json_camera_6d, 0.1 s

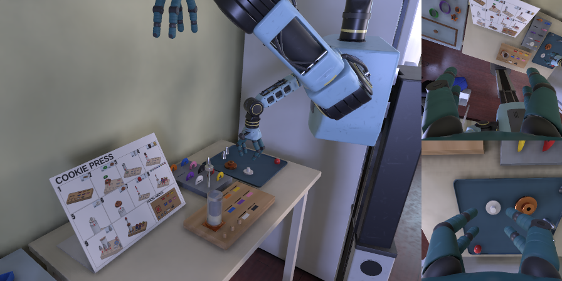R 172 61 1434, -2 91 41, -80 -26 54, 46, tips 19 -31 131, 19 31 131, -19 31 131, -19 -31 131. L -79 -260 754, -2 91 41, 32 -38 87, 112, tips 19 66 131, 19 -66 131, -19 -66 131, -19 66 131. Base. Camera 745, 2 -91 -41
{"right": {"position": [0.172, 0.061, 1.434], "rotation": [-0.602, 0.311, -0.736, -0.798, -0.262, 0.542], "gripper": 0.046, "thumb": [0.019, -0.031, 0.131], "index": [0.019, 0.031, 0.131], "middle": [-0.019, 0.031, 0.131], "ring": [-0.019, -0.031, 0.131]}, "left": {"position": [-0.079, -0.260, 0.754], "rotation": [-0.947, -0.152, 0.284, 0.321, -0.383, 0.866], "gripper": 0.112, "thumb": [0.019, 0.066, 0.131], "index": [0.019, -0.066, 0.131], "middle": [-0.019, -0.066, 0.131], "ring": [-0.019, 0.066, 0.131]}, "base": [0.000, 0.000, 0.000]}

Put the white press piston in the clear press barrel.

{"right": {"position": [0.183, 0.071, 1.464], "rotation": [-0.602, 0.313, -0.734, -0.798, -0.266, 0.541], "gripper": 0.046, "thumb": [0.018, -0.031, 0.130], "index": [0.019, 0.031, 0.131], "middle": [-0.019, 0.031, 0.131], "ring": [-0.019, -0.032, 0.131]}, "left": {"position": [-0.079, -0.260, 0.754], "rotation": [-0.947, -0.151, 0.284, 0.321, -0.383, 0.866], "gripper": 0.112, "thumb": [0.019, 0.066, 0.131], "index": [0.019, -0.066, 0.131], "middle": [-0.019, -0.066, 0.131], "ring": [-0.019, 0.066, 0.131]}, "base": [0.000, 0.000, 0.000]}
